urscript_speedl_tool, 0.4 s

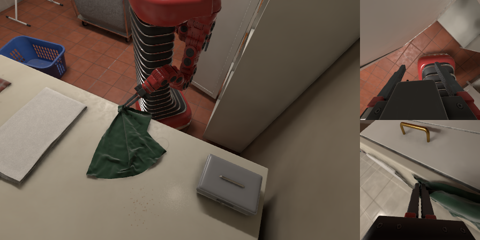R -185 827 578, -72 47 -51, 69 49 -53, 4. L 335 1053 1437, 0 100 0, 38 0 -92, 80. Camera 1750, 10 84 53, 99 -12 0

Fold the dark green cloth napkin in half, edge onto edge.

speedl(in_tool([0.009, -0.014, -0.028, 0.01, 0.01, -0.03]), a=5) # right
rq_move(205) # right
speedl(in_tool([0.000, 0.000, 0.000, 0.00, 0.00, 0.00]), a=5) # left
rq_move(0) # left
